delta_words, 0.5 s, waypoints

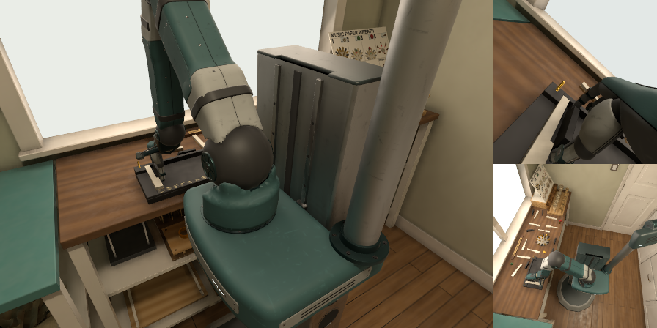R -294 525 800, -11 99 10, -50 -14 86, 53, tips 14 0 124, 15 93 125, 6 44 65. Base. Camera 574, 0 54 84, 100 0 0

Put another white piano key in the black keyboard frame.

R right 33 up 27 away 33 tipnear 1 cw 4 tipright 2 open 1t501500500i500501500m500500508 B500500500
